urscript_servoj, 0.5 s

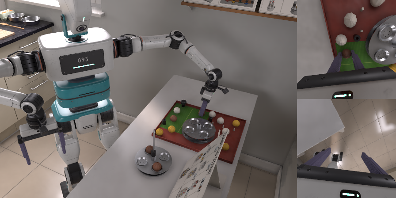R joints 112 55 -115 116 -81 79 -124, 409 -251 938, 0 0 -100, 1 -100 0, 128. L joints 102 92 -126 77 -81 74 23, 293 624 806, -10 -9 -99, 65 -76 0, 39. Torso joints 363. Base. Camera 1292 -236 1758, -74 37 -56, 44 90 2
servoj([1.9569, 0.9685, -2.0082, 2.0162, -1.4210, 1.3775, -2.1643]) # right
rq_move(0) # right
servoj([1.7844, 1.5986, -2.1982, 1.3374, -1.4172, 1.2930, 0.4067]) # left
rq_move(178) # left
set_torso([0.363])
set_base([0.000, 0.000, 0.0000])

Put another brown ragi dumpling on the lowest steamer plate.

servoj([1.8171, 1.6388, -2.1289, 1.3749, -1.4663, 1.3860, 0.4244]) # left
rq_move(180) # left
